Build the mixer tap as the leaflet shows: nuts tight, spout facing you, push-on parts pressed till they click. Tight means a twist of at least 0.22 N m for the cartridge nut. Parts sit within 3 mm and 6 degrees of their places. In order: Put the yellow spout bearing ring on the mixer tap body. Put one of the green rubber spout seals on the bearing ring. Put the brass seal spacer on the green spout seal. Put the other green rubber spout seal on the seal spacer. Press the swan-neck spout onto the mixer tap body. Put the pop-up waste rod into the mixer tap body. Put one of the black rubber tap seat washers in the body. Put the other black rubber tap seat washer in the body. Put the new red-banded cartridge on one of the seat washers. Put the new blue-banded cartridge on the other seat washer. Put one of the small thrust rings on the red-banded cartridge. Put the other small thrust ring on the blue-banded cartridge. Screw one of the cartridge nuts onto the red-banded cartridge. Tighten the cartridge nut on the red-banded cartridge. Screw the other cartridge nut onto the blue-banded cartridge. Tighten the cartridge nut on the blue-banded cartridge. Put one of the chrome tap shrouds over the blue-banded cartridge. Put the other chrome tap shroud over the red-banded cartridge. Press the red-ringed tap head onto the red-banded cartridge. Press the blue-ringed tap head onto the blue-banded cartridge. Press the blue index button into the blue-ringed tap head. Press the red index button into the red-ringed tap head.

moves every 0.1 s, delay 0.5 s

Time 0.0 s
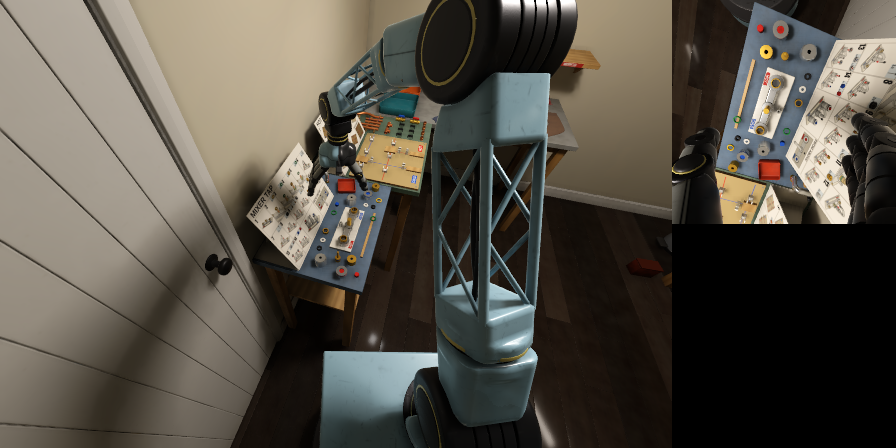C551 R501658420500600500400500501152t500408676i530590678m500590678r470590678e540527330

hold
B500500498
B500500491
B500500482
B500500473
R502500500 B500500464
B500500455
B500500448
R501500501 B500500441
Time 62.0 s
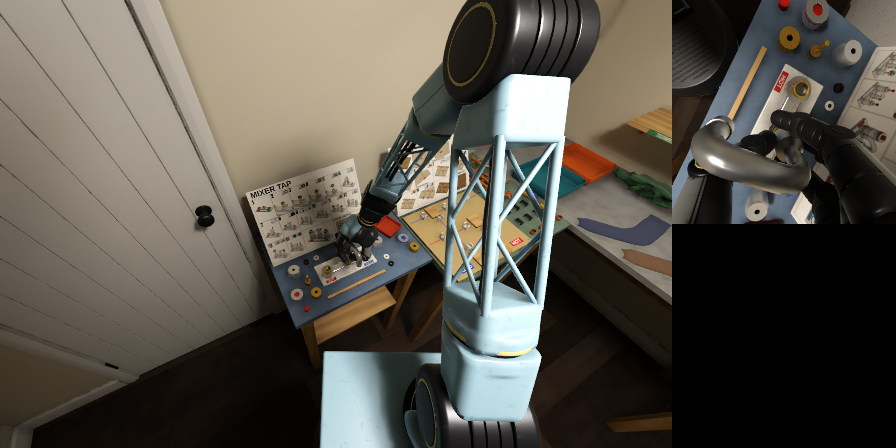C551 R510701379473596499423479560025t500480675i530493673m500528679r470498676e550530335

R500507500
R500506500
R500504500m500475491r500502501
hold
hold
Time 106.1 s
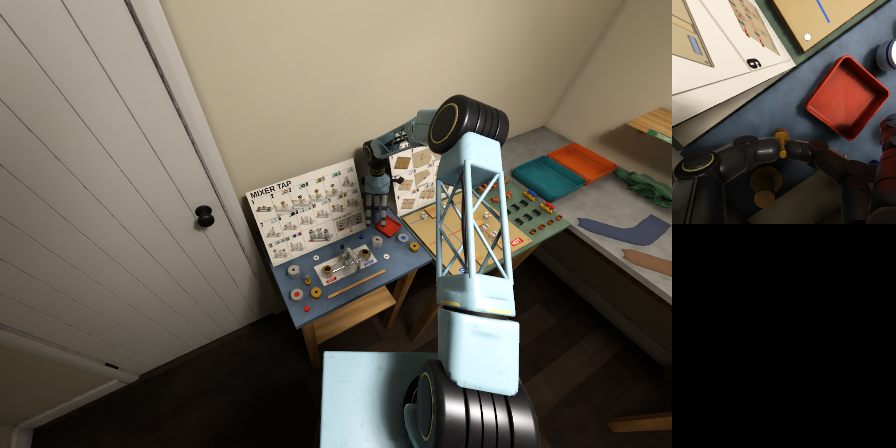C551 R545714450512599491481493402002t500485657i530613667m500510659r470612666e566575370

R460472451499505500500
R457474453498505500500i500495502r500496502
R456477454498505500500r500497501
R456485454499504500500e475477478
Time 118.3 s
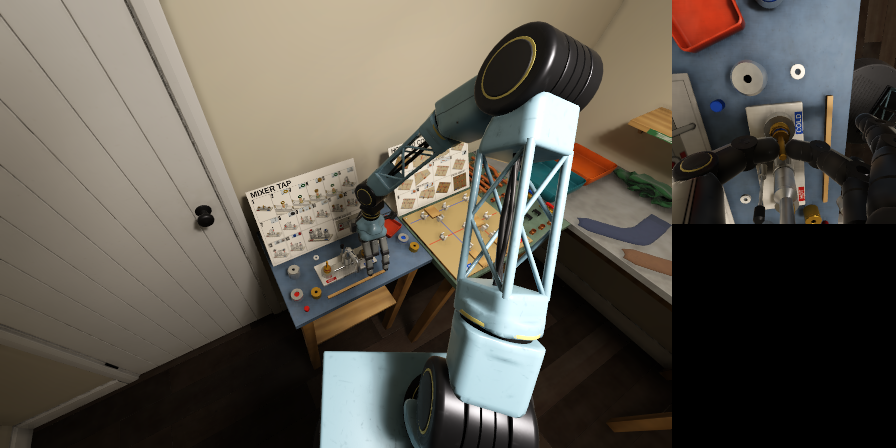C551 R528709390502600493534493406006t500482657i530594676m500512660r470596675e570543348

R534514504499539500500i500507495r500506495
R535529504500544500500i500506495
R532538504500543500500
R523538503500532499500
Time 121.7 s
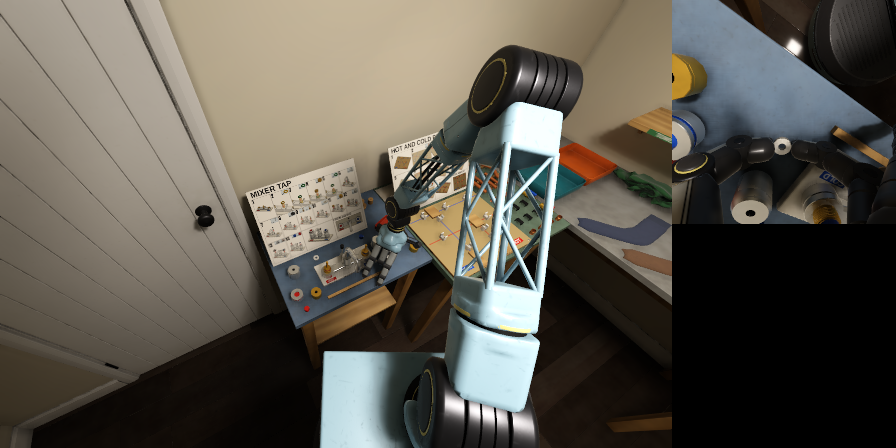C551 R549727391496600494446493416015t500478657i530624657m500517660r470624658e572551354

R502475501499505500500t500503498i500494505m500494497
R501457503499514501500t500504498i500495504m500493497r500499501e506472474
R496446505498523502500i500494504r500498502e504466467
R490440506497533503500t500505498i500494504m500492496r500497502e498463463
R482441504497541503500i500495504m500491496r500497502
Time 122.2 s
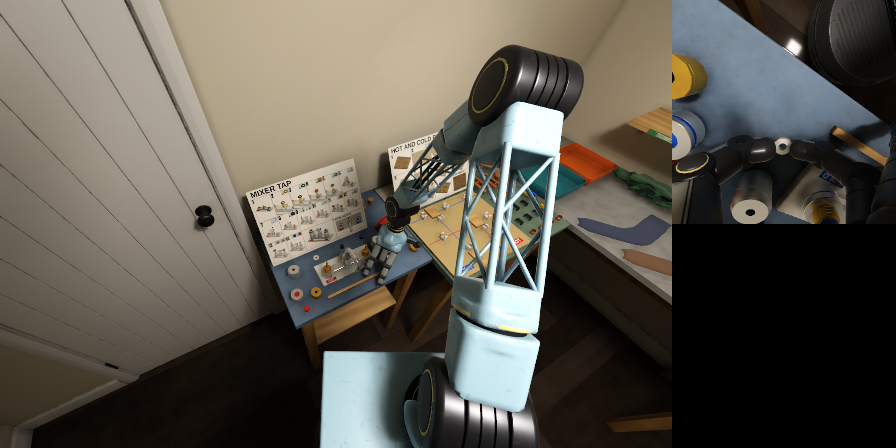C551 R549725391496600494446493416014t500479658i530620660m500516660r470620661e572550353

R469449497498545503500t500506497i500496503m500490495r500497502
R458459489499545501500t500507497i500496503m500489495r500494504
R456475485500539500500t500508496i500496502r500493505
R459487484500531499500i500496502m500488494r500493505
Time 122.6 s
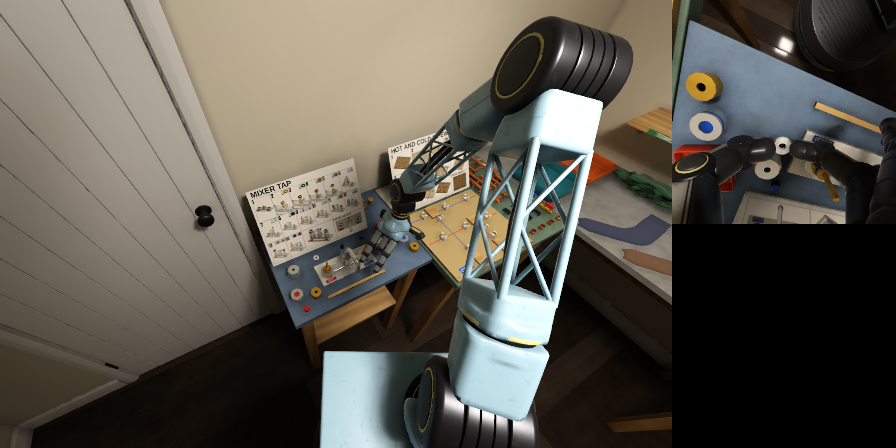C551 R548705392492599494423490437014t500479658i530613666m500516660r470618663e573537340

R463495484499526499500i500496502m500487493r500494504
R463499484499524499500t500509496i500497502m500486493r500495503
R463502484500523499500t500509495i500496502m500486492e474496493
R464505484500524499500t500510495i500496502m500485492r500496502e478499496
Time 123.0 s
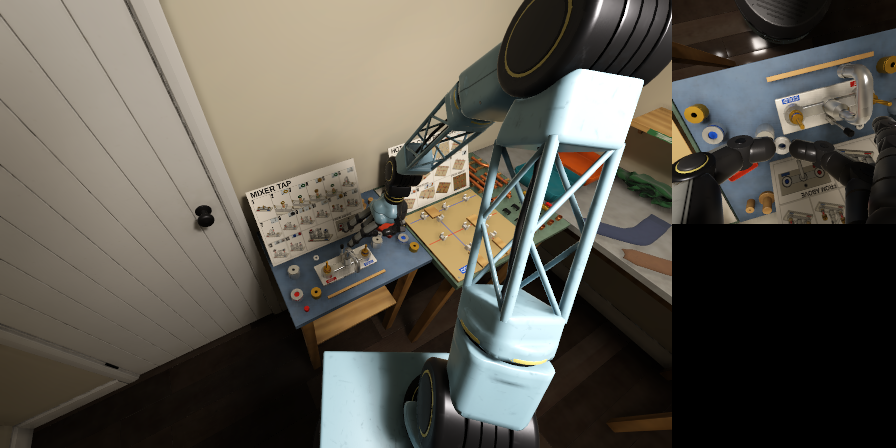C551 R531687388488599500401488499014t500479658i530607670m500516660r470611668e560523327

R466507484499524499500t500510494i500496502m500484491r500496502e478501498
R465510484499524499500t500511494i500496502r500495502e475503501
R464512484499525499500i500496502m500483490r500495503e473504502
R466513485500525499500t500512493i500496502r500495503e471506503
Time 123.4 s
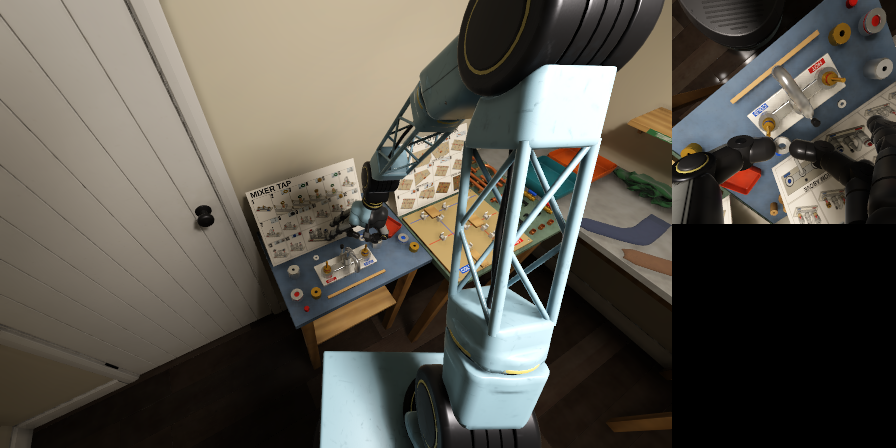C551 R517687383490599503405490530014t500479658i530604672m500516660r470606671e546520322

R467519486500524500500e469510507
R472525488500521500500e470514512
R483524494499513500500i500498501r500498500e478514513
R493516499e488511510
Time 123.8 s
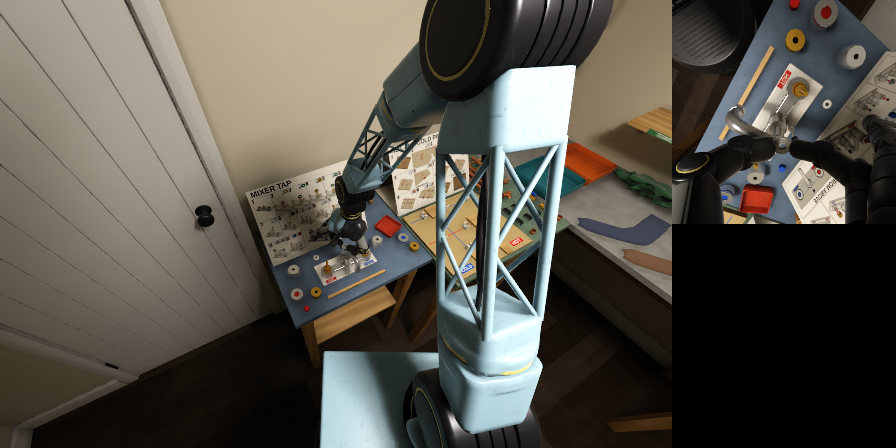C551 R501691375494600505424492565014t500479658i530598674m500516660r470600674e535521322

R499507501i500498501r500498500e496505505
Re500501502
R500500499501500500500
hold
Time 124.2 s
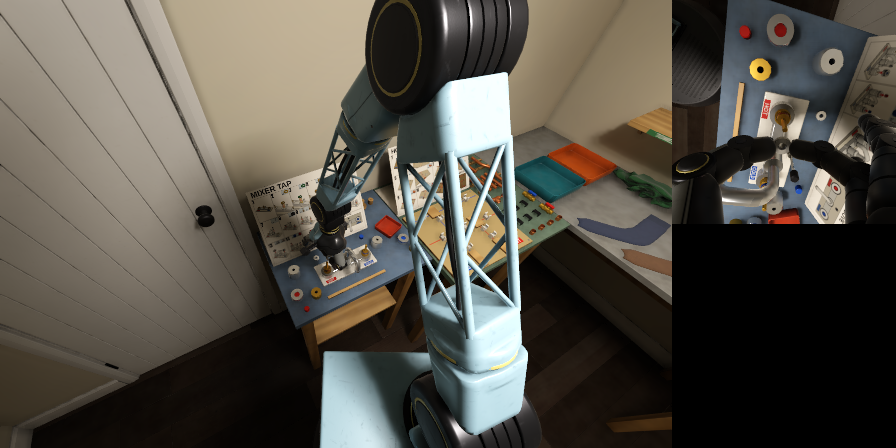C551 R492700371496600506442493581014t500479658i530596675m500516660r470596676e524527326

hold
R500501501
R499503501
R499505501500500501500
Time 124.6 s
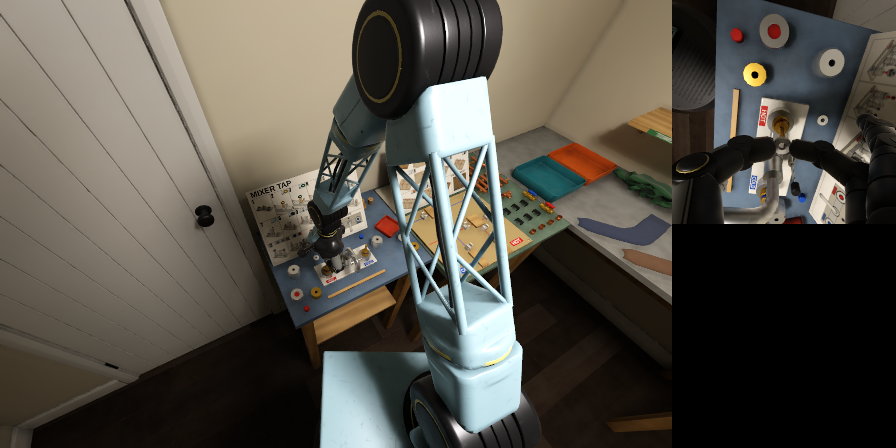C551 R491702372496600506443493581014t500479658i530595676m500516660r470594676e522528327

R499506501
R500506501
R500506501
R500504500
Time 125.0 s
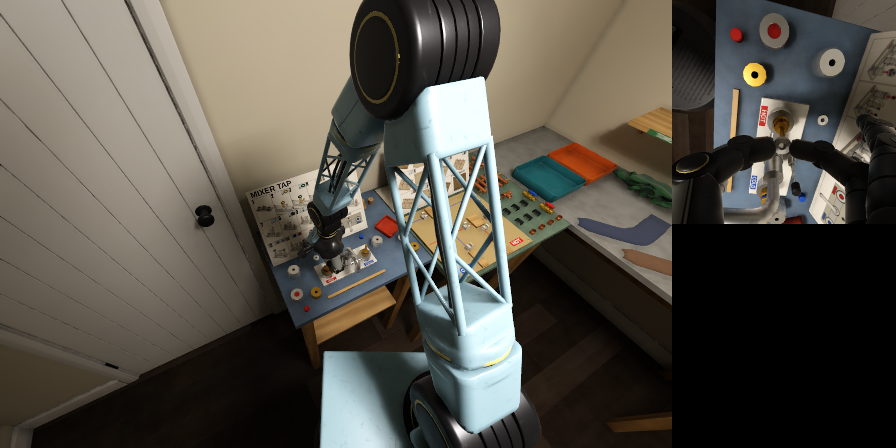C551 R491702372496600506443492581014t500479658i530595676m500516660r470594676e521528327

hold
hold
hold
R500509500
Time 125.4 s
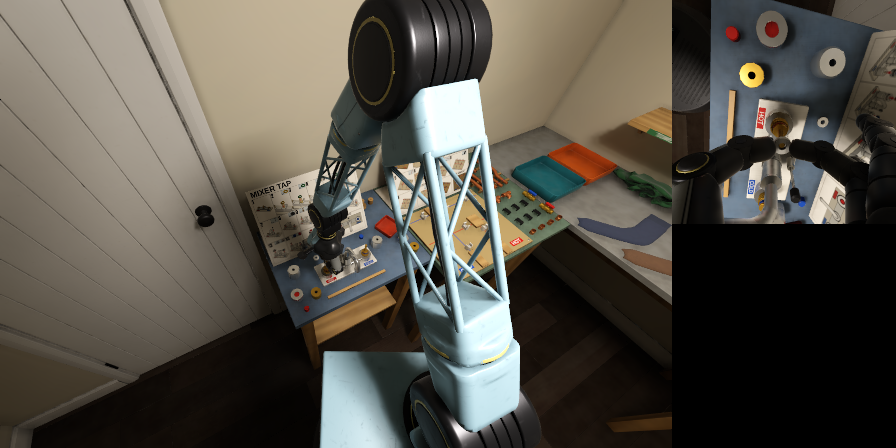C551 R491705372495600506443492581014t500479658i530595676m500516660r470594676e521530329

R500517500
R500519500
R501514500
R501507500
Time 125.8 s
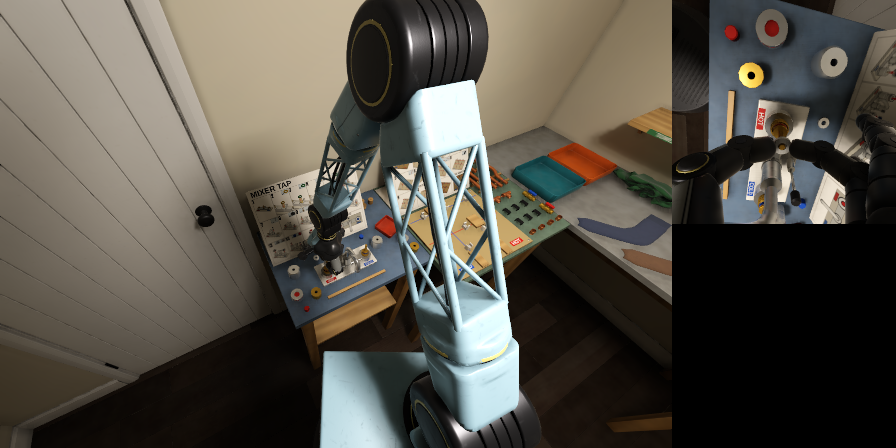C551 R491705372495600506443492581014t500479658i530595676m500516660r470594676e521530330

hold
hold
hold
Rt500506497m500491496
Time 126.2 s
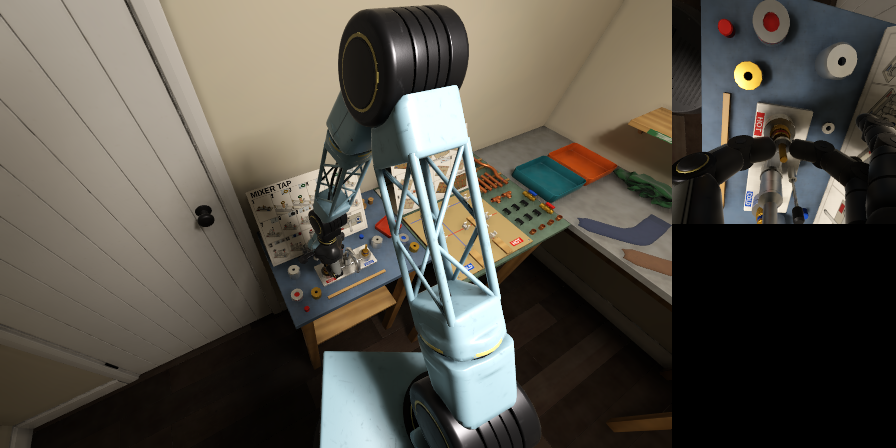C551 R491712372495600506443492581014t500479658i530595676m500516660r470594676e518534334

R500499500t500499500m500499500
Rm500501500
R500499500t500499500
R500499500t500498500m500502500
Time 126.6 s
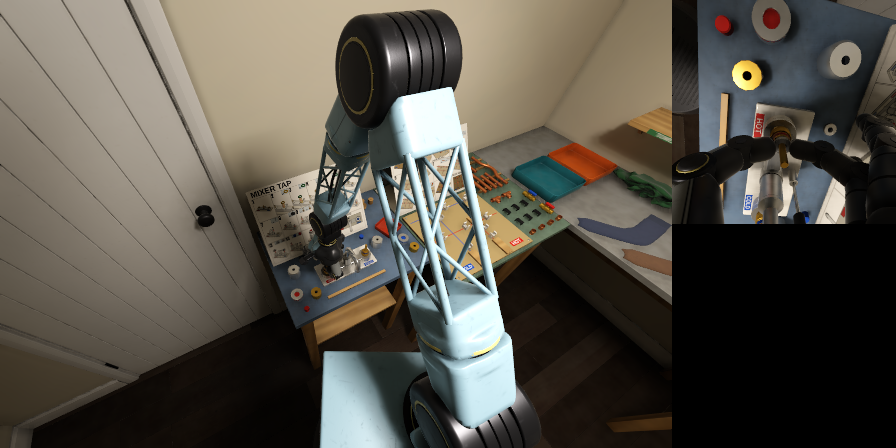C551 R491712372495600506443492581014t500479658i530595676m500516660r470594676e517535335

R500497500i500502499m500503500r500502499
R500486500t500495500i500507497m500506500r500507497
R499475500500501500500t500493500i500516491m500509500r500515492
R499474500500504500500t500495500i500517490r500521488
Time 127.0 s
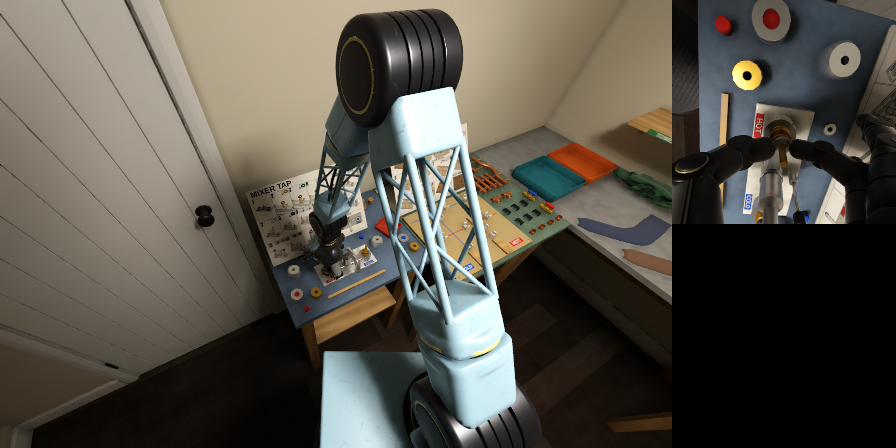C551 R491712372495600506443492581015t500478658i530595676m500516660r470594676e517535334

R498482501500509500500i500516489r500519488
R495490504499521499500i500513491r500514490
R493495507499533499500i500510492r500508493
R492499509499542500500i500507495r500505496e473503491
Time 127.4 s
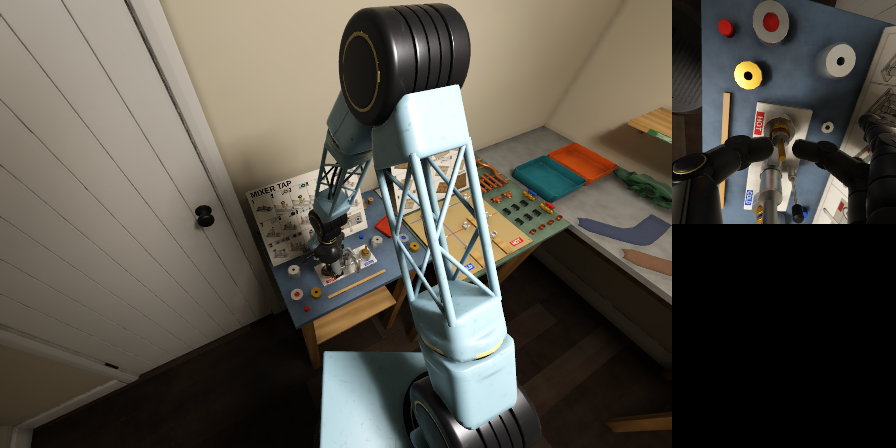C551 R491707372495600507443492582025t500474658i530602673m500522660r470601673e520531331

R492503512500545500500e470508494
R491510515500547500500i500502498r500501499e465514498
R488516519500547499500e460521502
R487524524500547499500r500501499e457529508
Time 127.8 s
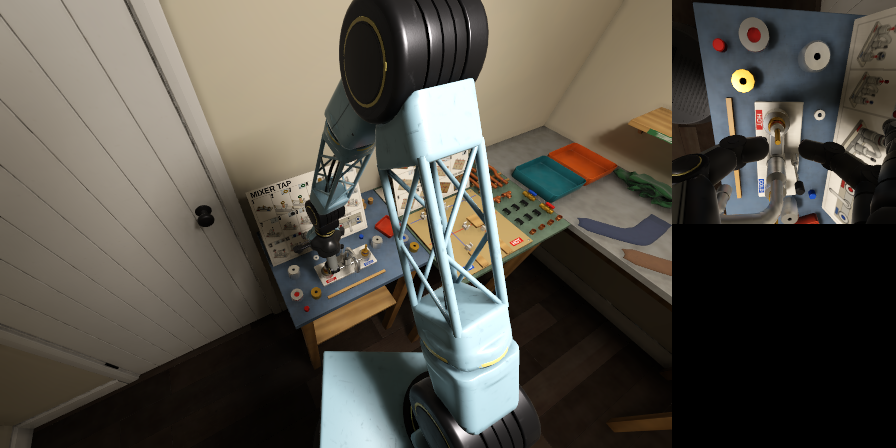C551 R489701374497600507468493595032t500471658i530621660m500527661r470622660e516528325

R487529526501545500500r500504496
R491530523501540500500r500504496
R495528518501533500500
R498524511501524500500
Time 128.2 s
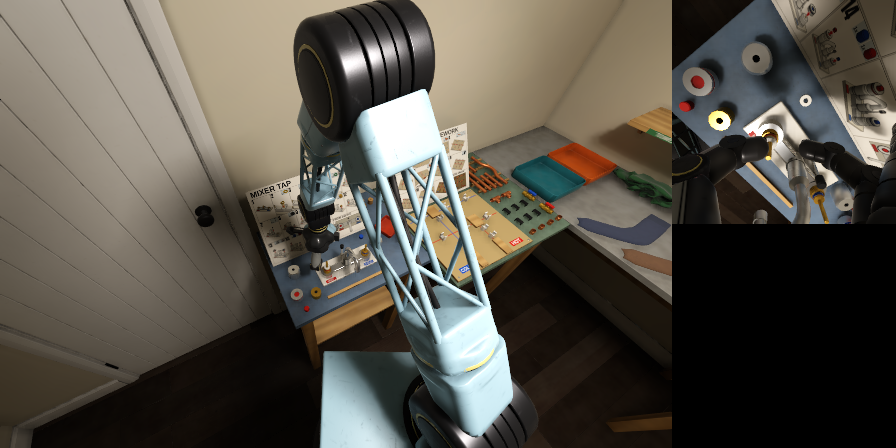C551 R485706381503600506543494590032t500471658i530624657m500527661r470622660e502534324

R500519506501515500500r500503497
R500510502501507500500
hold
Rr500503497
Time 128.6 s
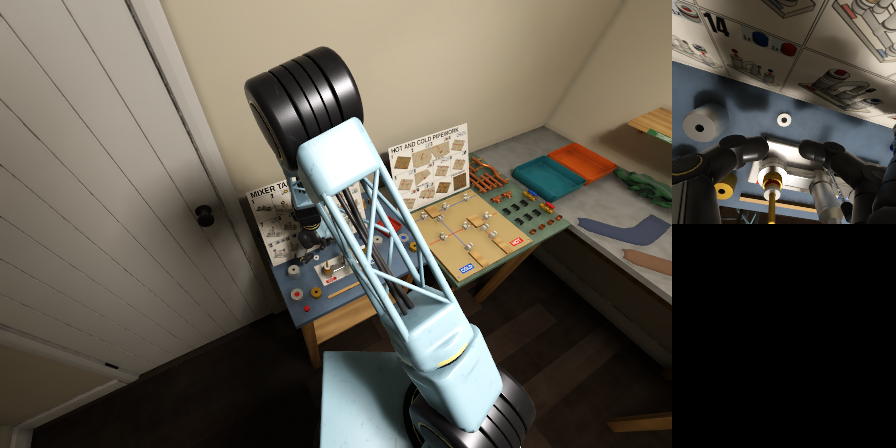C551 R481717389505600504581493558032t500471658i530624657m500527661r470622660e488548330

hold
R500501500500500500500
R499505498r500503497
R499509497
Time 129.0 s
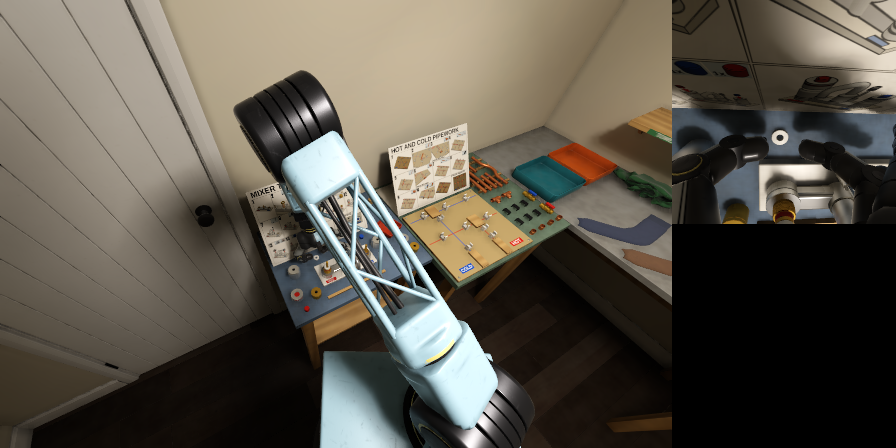C551 R481722391506600504589493546032t500471658i530624657m500527661r470621660e484552332

R500509497
R500508499r500503497
hold
R500502500r500499500
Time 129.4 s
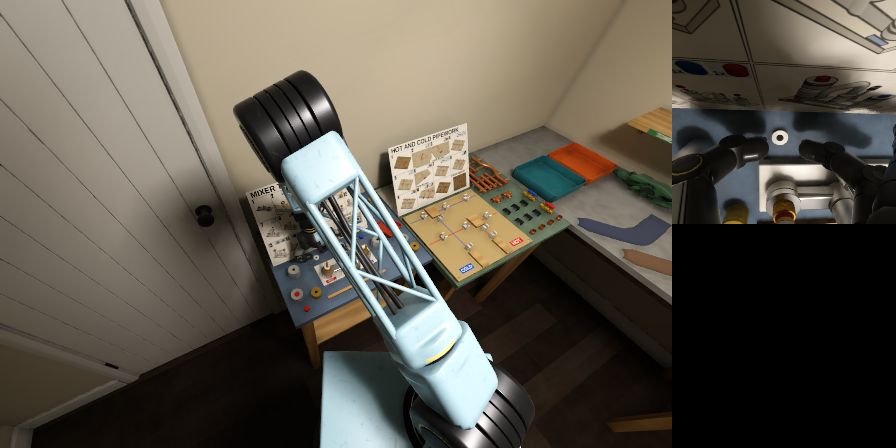C551 R481723391506600504589493546032t500471658i530624657m500527661r470620661e484553332

Rr500501499
Rr500504496
Rt500502500m500498500r500508493
Rt500505500m500494500r500507494
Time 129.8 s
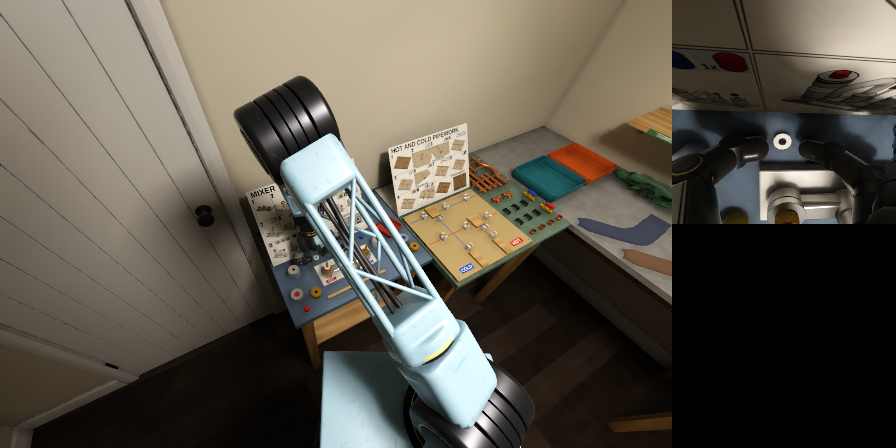C551 R481726390506600504589493546032t500471658i530624657m500527661r470619662e483555333

R501501500
Rt500504500m500494500
Rt500503500m500494500
Rt500503500m500494500
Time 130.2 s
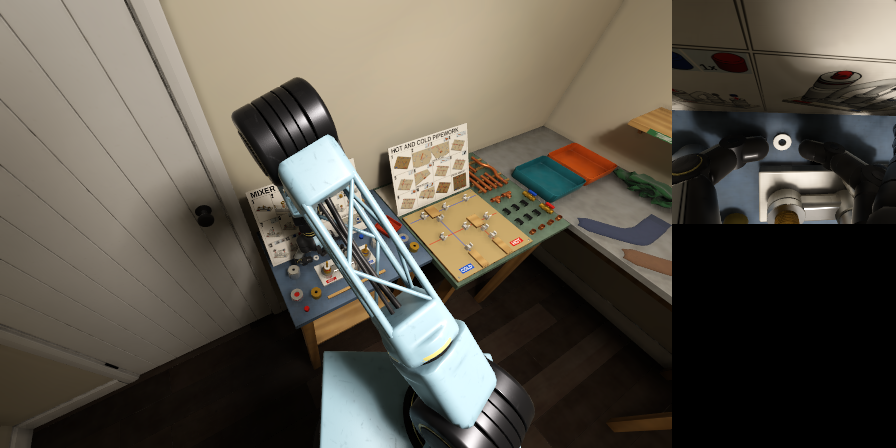C551 R481726390507600504588492546032t500471658i530624657m500526661r470619662e482555333

Rt500503499m500494499
Rt500504499m500494499
Rt500501500m500498500
Rt500503498i500498502m500493496r500499500
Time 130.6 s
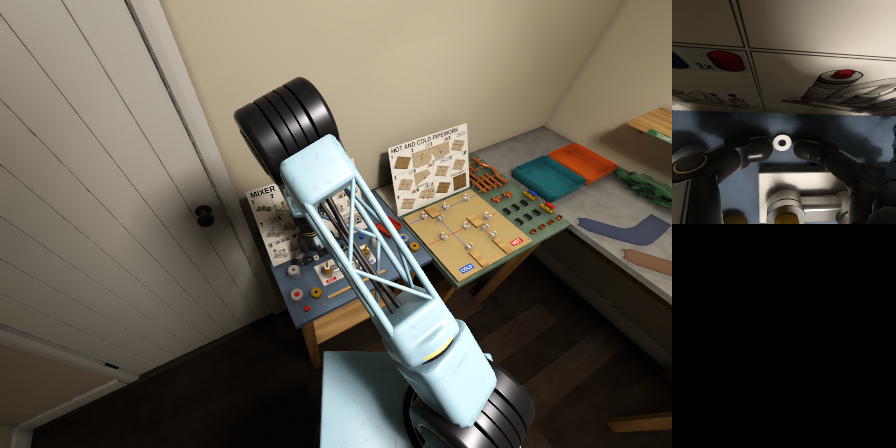C551 R481726390506600504589493546019t500476658i530624657m500519661r470624658e483555333

Rt500507495i500495505m500487492r500496504
Rt500510494i500493506m500482489r500493506
R500499499i500492506m500483490r500492507
R499494499t500512494i500492506m500482490r500490507
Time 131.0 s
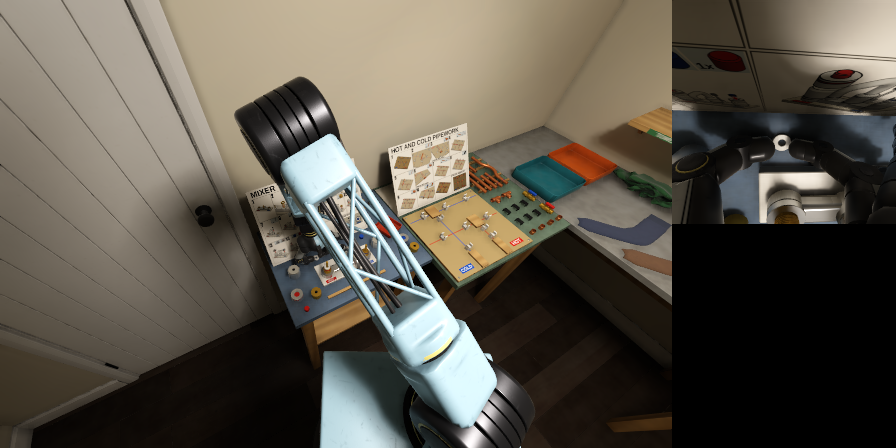C551 R481726390506600504589493546014t500478659i530624657m500515661r470624658e483555333

R500489499500499500500i500492506r500491507
R502487500500497501500i500492505r500492506
R506487501500494501500i500492505r500492505
R509485502500492500500i500492505r500497502
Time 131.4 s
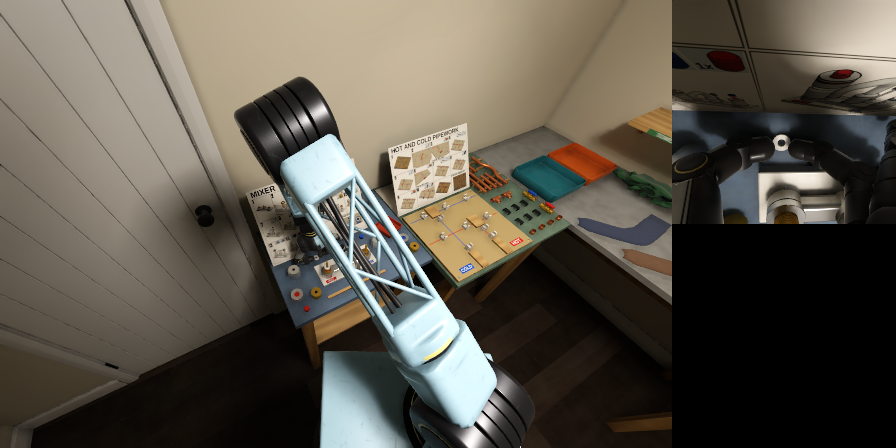C551 R481726390506600504588493546014t500478658i530617663m500515660r470619662e483555333

R512483503500490500500i500492505r500499501
R519477504499483500500i500492504r500497501
R528471506499476500500i500496502r500499500
R536463509500468500500i500497501r500501499
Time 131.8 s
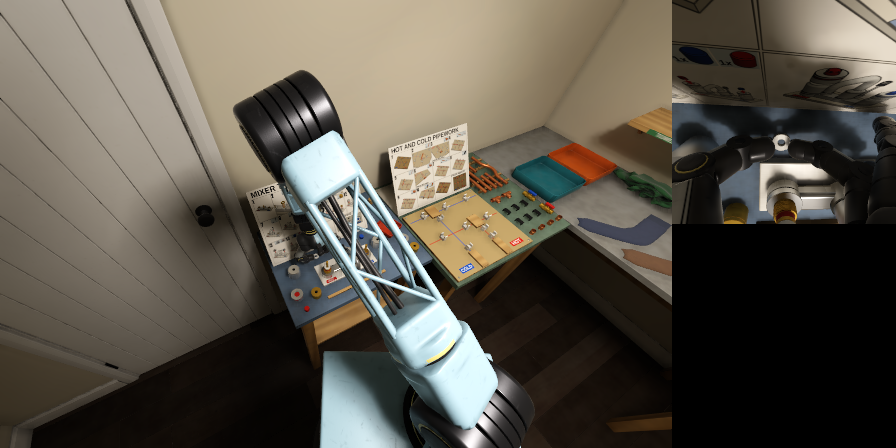C551 R482721390506600504586493550013t500478659i530607670m500515661r470608670e485551331

R540460510500464500500i500497501
R541464510500464500500
R538471508499466500500
R535479504499467500500
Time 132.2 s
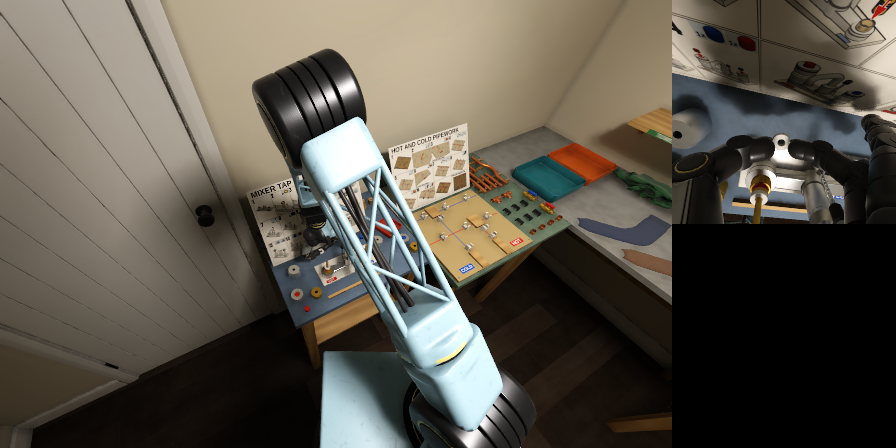C551 R490712392505600505572493569013t500478659i530598675m500515661r470602674e496543331

R536489497500469500500
R537497492500470500500
R535502491500472500500
R531510491500475500500
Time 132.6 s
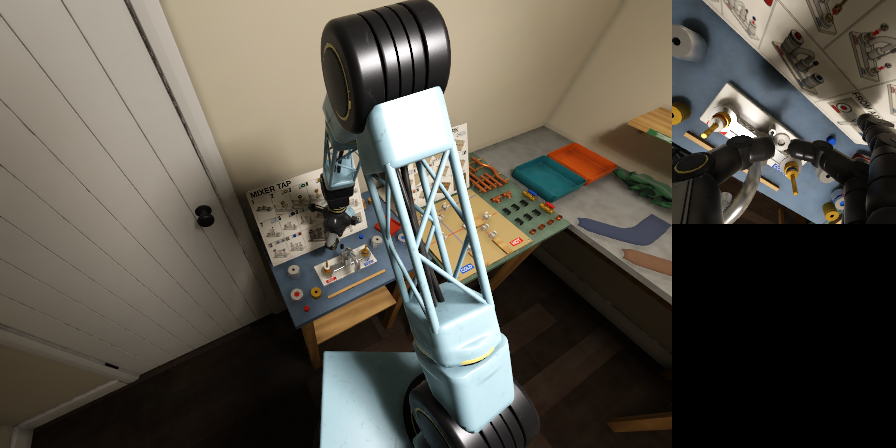C551 R505697396501600507528493596013t500478659i530595676m500515661r470602674e518531330

R525517491500480500500
R514519495500489500500
R505515498
hold
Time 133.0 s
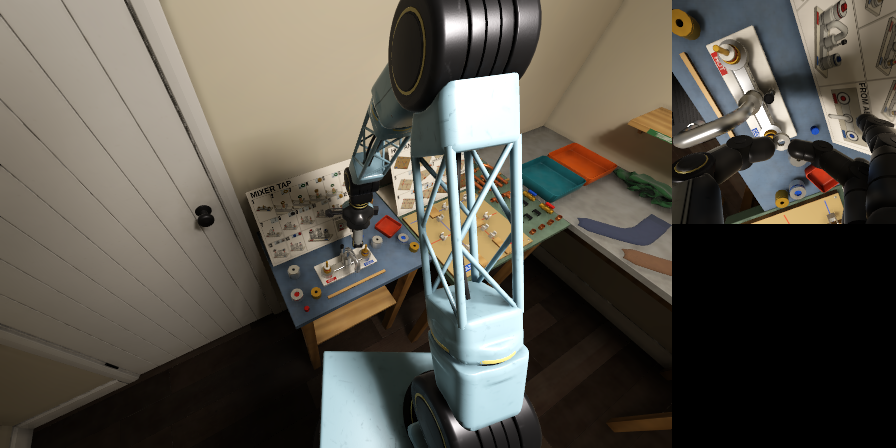C551 R520695394498600508485492598013t500478659i530595676m500515661r470602674e535527330

R500502500
R500500500500500500500
R500500500
hold
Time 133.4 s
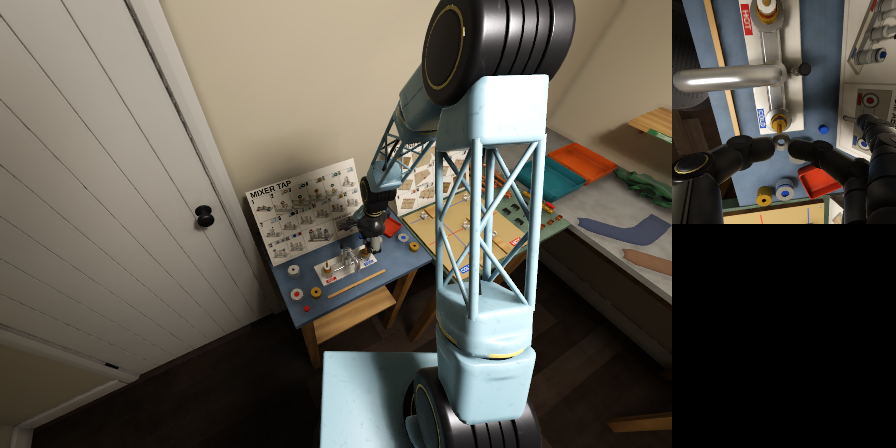C551 R527701391497600507466492594013t500478659i530595676m500515661r470602674e542530335

R502500500499500501500
R503502500
R503505501
R500506501
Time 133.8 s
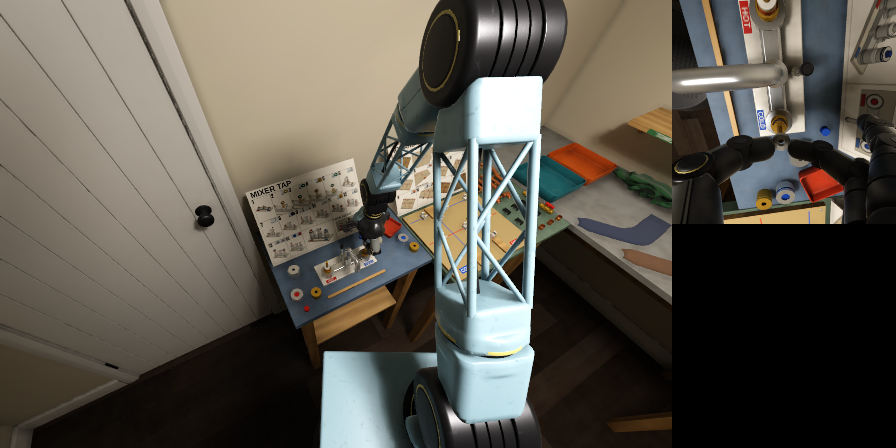C551 R527702391497600507466492594013t500478659i530595676m500515661r470602674e542530335

R500505500
R501504500
hold
hold
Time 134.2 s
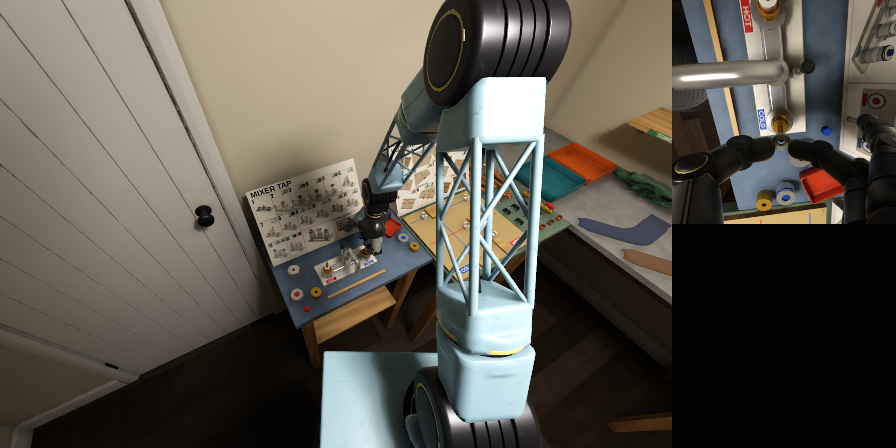C551 R527703391496600506466493594013t500478659i530595676m500515661r470602674e544531336

hold
R500509499
R500517499
R500520499
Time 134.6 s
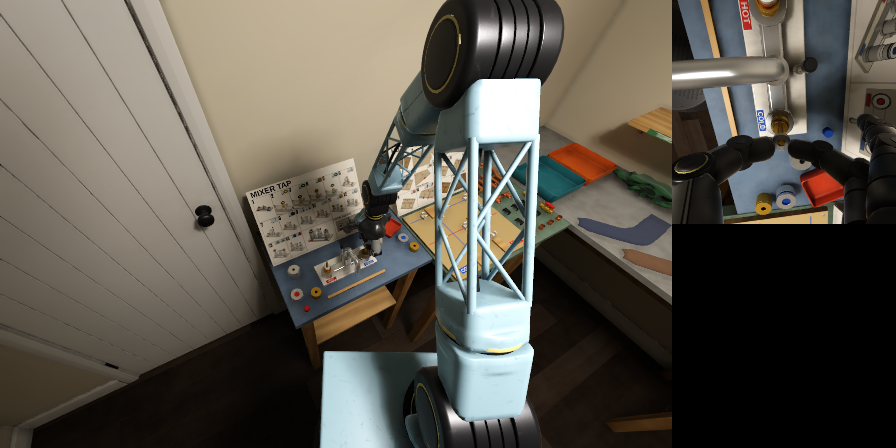C551 R528705391496600506466493594013t500478659i530595676m500515661r470602674e544532338

R500515499
R501508499
hold
hold
hold
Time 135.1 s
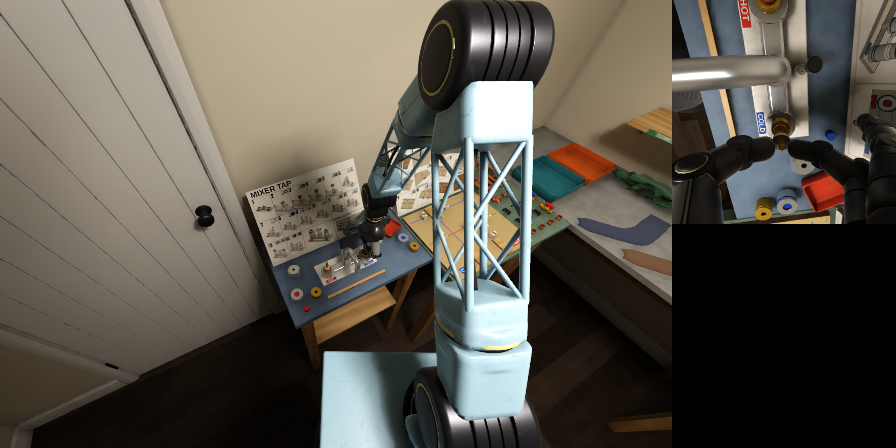C551 R528709391496600506466493594013t500478659i530595676m500515661r470602674e543535341

hold
Rt500508496i500499500m500488494r500504498
R500499500t500502499i500499500m500497499r500501499
Rt500499500i500501500m500501500r500499500
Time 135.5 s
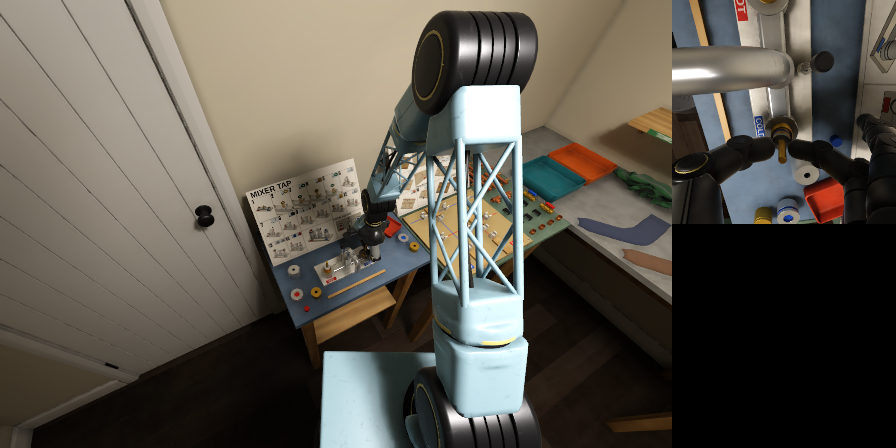C551 R528712391496600506466493594013t500478659i530595676m500515661r470602674e543537343

R500499500i500501500
R500499500t500498500m500501500r500500501
R500496500t500498500m500502500r500501500
R500485499t500496500i500505497m500505500r500505498
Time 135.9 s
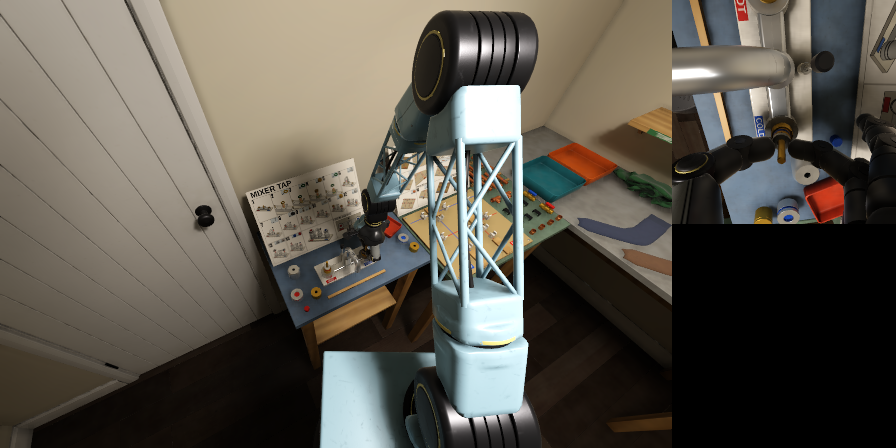C551 R528712391496600506466493594013t500478659i530595676m500515661r470604673e543537343

R501474499t500494500i500515492m500509500r500511493
R501472502500498500500t500493500i500519489m500509500
R501478505500497500500t500496499i500519488m500506499r500514490
R501482506t500499499i500514490r500510492
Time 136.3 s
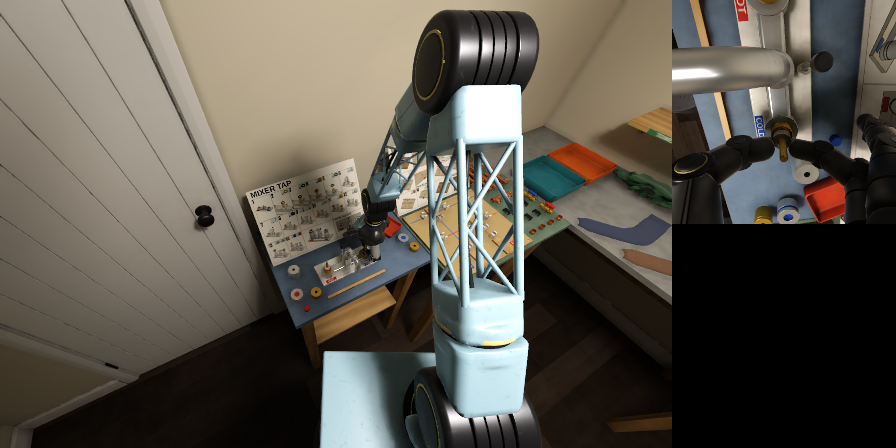C551 R528712391496600506466493594016t500477658i530596676m500516661r470602674e543536343

R500484503t500501500i500509493r500509492
R499497498500501500500r500505496
R498511495500502500500i500503497r500505496
R499513496499502500500r500505496
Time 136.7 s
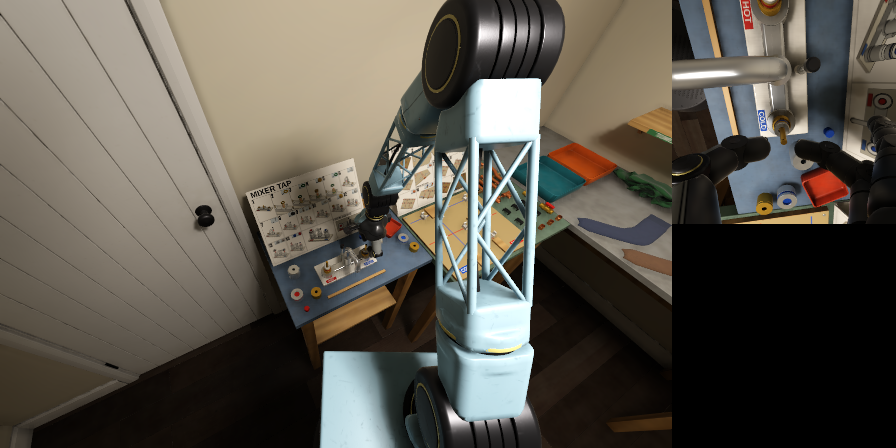C551 R528702392496600507465492593030t500471658i530612667m500525661r470613667e545530336

Rr500504496
R500500499
Rr500503497
Rr500503497
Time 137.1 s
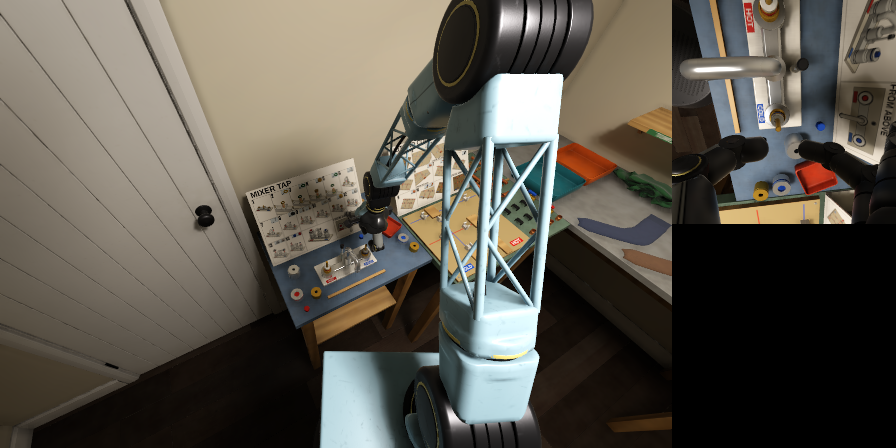C551 R528699392496600507465492593032t500471658i530623658m500526660r470620662e545529334

hold
Rt500498503m500503503
Rt500488512m500516513
Rt500462520m500539519r500503497
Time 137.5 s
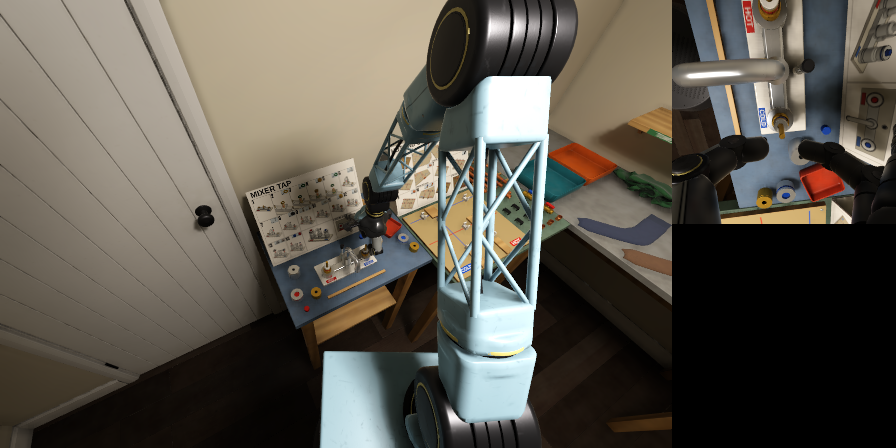C551 R528701391496600506466493594031t500471658i530625657m500526660r470621660e544530335

Rt500450516m500548514
Rt500452506m500541505
Rr500503497
Rt500485497m500514498
Rr500503497
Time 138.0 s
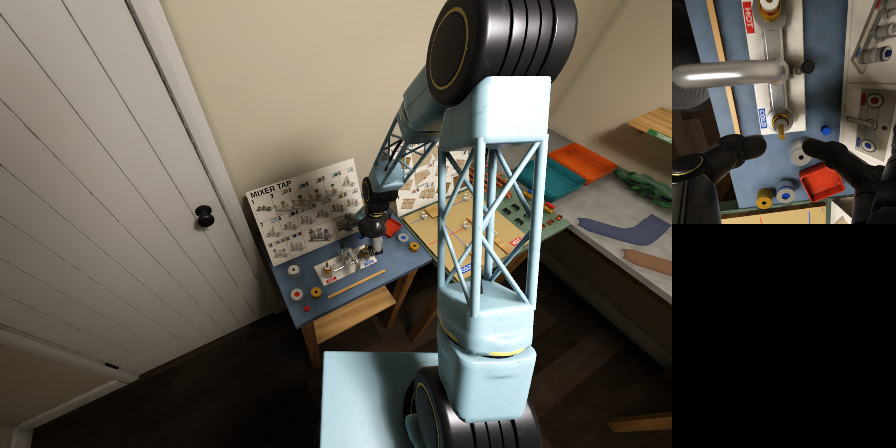C551 R528701391496600506466493594064t500457671i530625657m500545674r470620661e544530335

Rt500497499r500503497
R498496498500496500500t500502499m500496500r500507494
R493488495500489500500t500506499m500491500
R487481490499480499500t500509500m500489500
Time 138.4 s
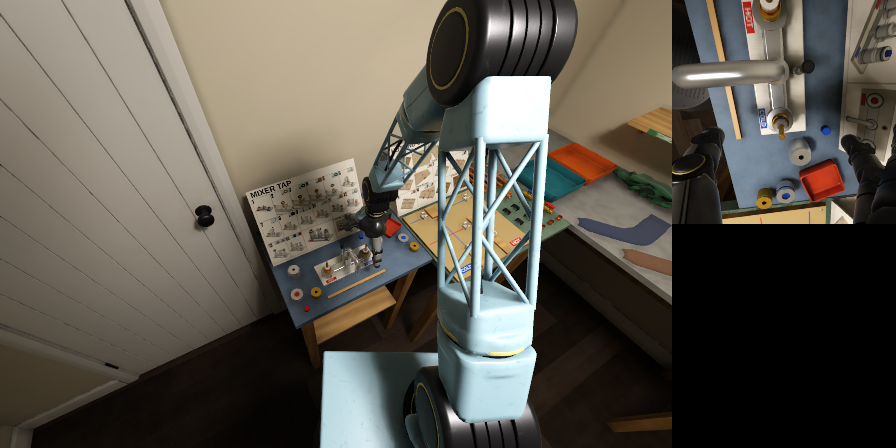C551 R528701391496600506466493594152t500410677i530625657m500587679r470618662e544530335

R482479485499471499500t500510499m500490499
R478481483498465499500t500510500m500490500
R478482482498463498500t500508500m500490500
R478484482498463498500t500507500m500490500
